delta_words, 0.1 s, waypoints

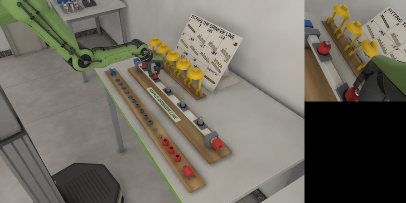R -30 685 1058, 8 100 -5, 58 0 82, 19, tips 15 23 124, 15 72 125, 6 43 74, -10 40 66. Base. Camera 786, -4 63 77, 100 7 0

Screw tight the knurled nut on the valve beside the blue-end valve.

R right 0 tipnear 3 ccw 7 tipright 4 open 1t500500500i500499500m500500500r500500500 B500500500
